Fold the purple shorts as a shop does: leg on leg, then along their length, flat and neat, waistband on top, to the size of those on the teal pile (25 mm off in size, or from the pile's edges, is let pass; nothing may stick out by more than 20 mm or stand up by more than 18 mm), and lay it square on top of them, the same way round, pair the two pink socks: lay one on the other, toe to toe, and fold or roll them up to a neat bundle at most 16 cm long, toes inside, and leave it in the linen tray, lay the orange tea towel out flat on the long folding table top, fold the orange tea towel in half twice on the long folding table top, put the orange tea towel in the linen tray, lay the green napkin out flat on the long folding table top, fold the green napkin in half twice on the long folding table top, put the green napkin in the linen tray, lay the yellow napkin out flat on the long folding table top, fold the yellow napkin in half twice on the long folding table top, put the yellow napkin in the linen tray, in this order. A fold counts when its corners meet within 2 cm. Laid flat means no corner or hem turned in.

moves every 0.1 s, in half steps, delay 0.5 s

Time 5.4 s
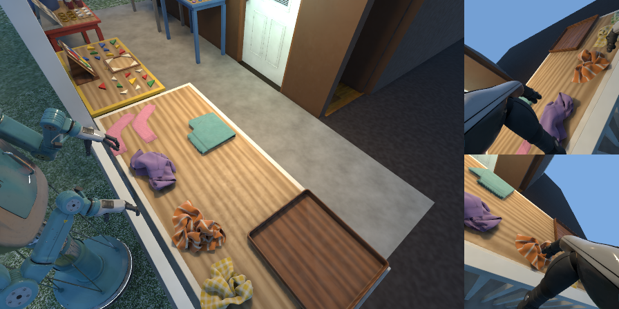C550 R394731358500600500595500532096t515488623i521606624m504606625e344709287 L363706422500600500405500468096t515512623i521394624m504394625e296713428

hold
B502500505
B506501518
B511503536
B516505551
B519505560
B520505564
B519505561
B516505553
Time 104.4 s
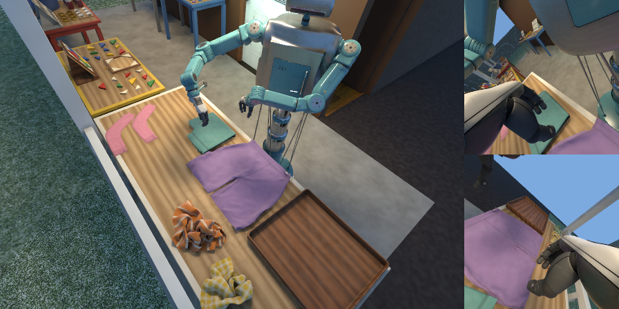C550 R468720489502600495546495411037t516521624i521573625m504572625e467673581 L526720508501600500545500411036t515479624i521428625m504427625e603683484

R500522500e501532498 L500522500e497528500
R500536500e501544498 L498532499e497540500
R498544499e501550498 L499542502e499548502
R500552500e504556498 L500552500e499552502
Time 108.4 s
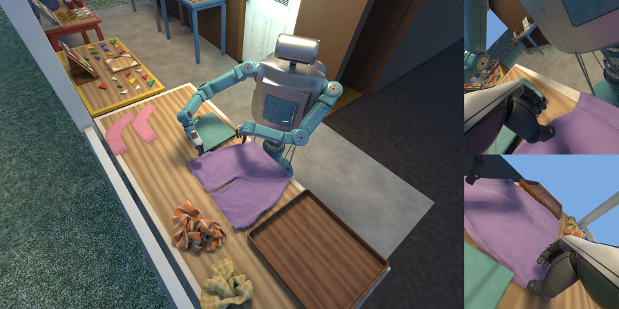C550 R457775480501600498555498416037t516521624i521573625m504572625e467730565 L523776509500600500536500407036t515479624i521428625m504427625e598736478

R497534498 L497528500e497496500
R498520499 L499516502
R500510500500500500500
hold
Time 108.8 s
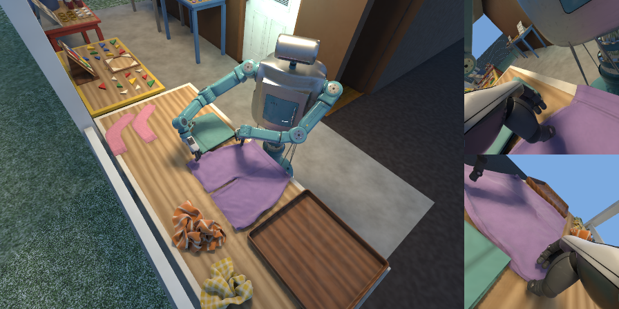C550 R453783477500600500560500420037t516521624i521573625m504572625e469731557 L521784509501600500531500405036t515479624i521428625m504427625e595733479

hold
hold
Rt500504500i500497500m500496500 Lt500497500i500503500m500503500
Rt500506500i500495500m500495500 Lt500495500i500505500m500505500
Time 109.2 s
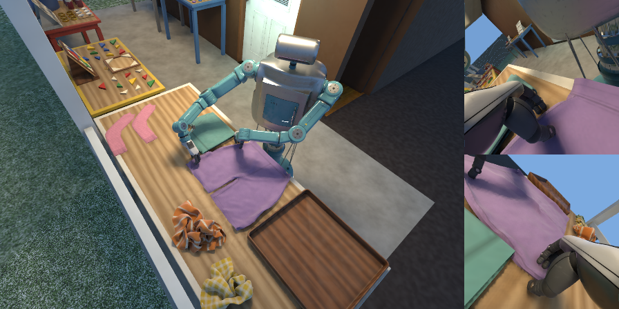C550 R452788477500600500560500420037t516521624i521573625m504572625e470732555 L520788509500600500531500405036t515479624i521428625m504427625e594732479

Ri500495500m500495500 Li500505500m500505500
Rt499505500i500495500m500495500 Lt500496500i500505500m500505500
Rt499504500i500495500m500495500 Lt500496500i500505500m500505500
Rt500504500i500494500m500495500 Lt500496500i500505500m500505500
Rt500504500i500494500m500495500 Lt500496500i500505500m500505500
Rt500504500i500494500m500495500 Lt500496500i500505500m500505500
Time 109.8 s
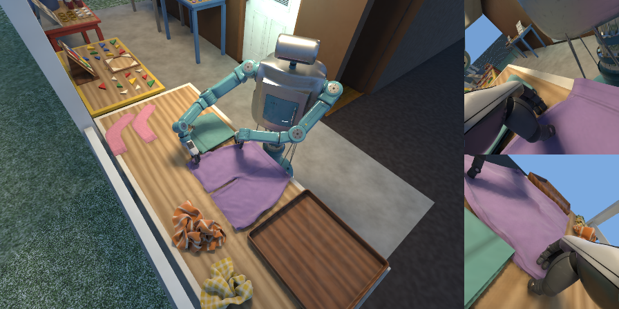C550 R452788477500600500560500420029t516525624i521569625m504569625e470732555 L520788509500600500531500405029t515476624i521432625m504431625e594732479

Rt500504500i500494500m500494500 Lt500496500i500505500m500505500
Rt500505500i500493500m500494500 Lt500495500i500505500m500506500
Rt500505500i500493500m500494500 Lt500495500i500506500m500506500
Rt500505500i500492499m500494499 Lt500495500i500506500m500506500
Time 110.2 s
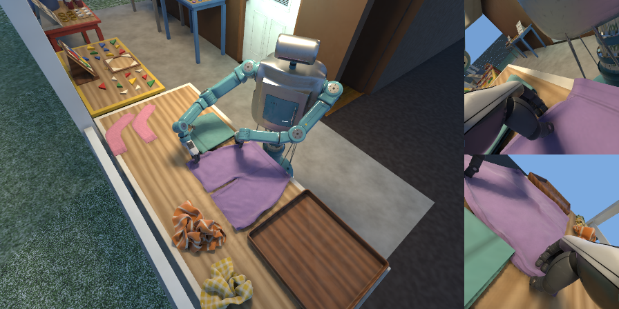C550 R452788477500600500560500420018t515530624i521563626m504563626e470732555 L520788509500600500531500405019t515471624i521437625m504437625e594732479

Rt500505500i500492498m500494499 Lt500495500i500506500m500506500
Rt500506500i500492498m500494500 Lt500494500i500507499m500506500
Rt500507500m500495500 Lt500493499i500507498m500506499
Rt500506499i499498499m500498499 Lt500494499i499504499m500503499
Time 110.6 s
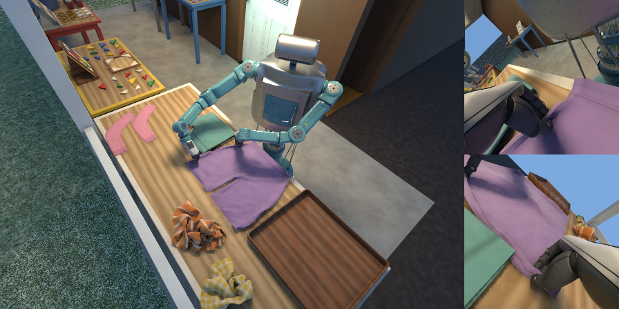C550 R452788477500600500560500420007t515535625i521557626m504556626e470732555 L520788509500600500531500405008t515466625i521443626m504443626e594732479

Rt501513496i499493498m501496498 Lt501489496i499508497m500505497
Rt502519493i498489495m501493496 Lt501483494i498512495m501506496
R498498503498500499500t502523492i498487495m501492496 L499500502t502479492i498515494m501508496
R494494505495500496500t502522492 L496496505t502479493e497492498
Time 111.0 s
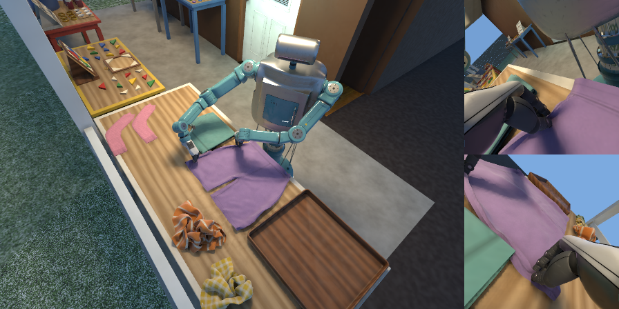C550 R452788477500600500560500420000t515537626i522551626m504551626e470732555 L520788509500600500531500405000t515464626i522448626m504450627e594732479

R490490510494500495500 L493492510
R488488516492500491500 L492492514e491486498
R486490519489498492500 L491494516
R484494521487500490500 L491496518500498500500
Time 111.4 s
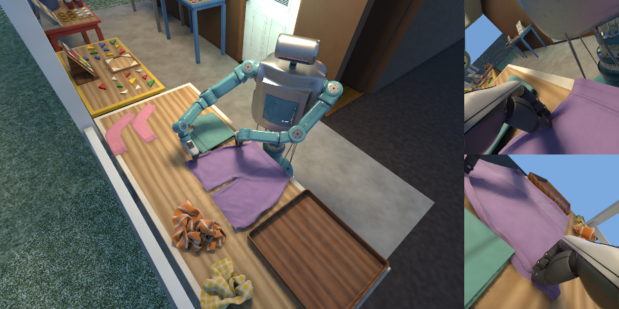C550 R452788477500600500560500420000t515538626i521551626m504550626e470732555 L520788509500600500531500405000t515464625i522448626m504451626e594732479

R483500522486500489500 L490498520500496500500
R483504522484500488500 L488502523500494500500
R486508519486500489500 L488504519502494501500
R489506514490500493500 L491504516502496501500
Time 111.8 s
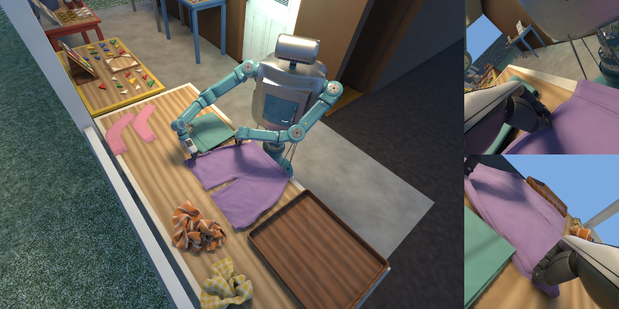C550 R450786479504600494560493420000t513538626i518551626m504549626e470732558 L519786511500600500531500405000t515464625i521449626m504451626e592730479

R494504508495500496500 L496504509500498500500
hold
hold
R498502499500500500500
